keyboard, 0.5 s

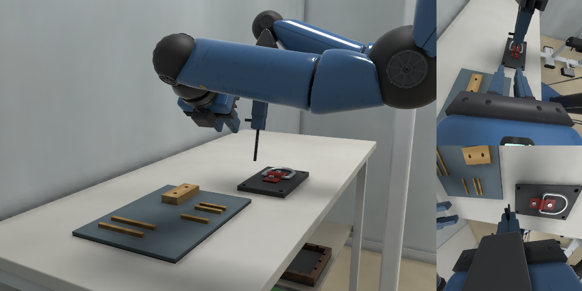R 90 158 917, -11 96 -27, 31 29 90, 5. L 16 138 801, 35 57 74, 90 0 -43, 24. Camera 1159, 0 22 98, 100 0 0

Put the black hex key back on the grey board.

R> a28 r6 s28 k12 e4 j5 x5
